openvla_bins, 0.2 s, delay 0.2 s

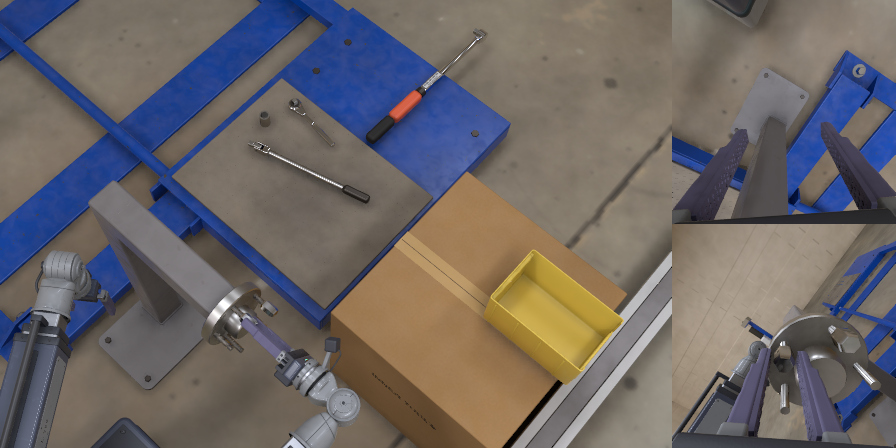R -162 193 1729, -73 -62 28, 33 3 94, 27. L -542 186 1991, -1 42 91, -99 -11 4, 80. Camera 2318, 1 -42 -91

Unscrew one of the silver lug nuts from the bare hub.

128 128 128 144 141 123 32 128 128 128 128 128 128 255
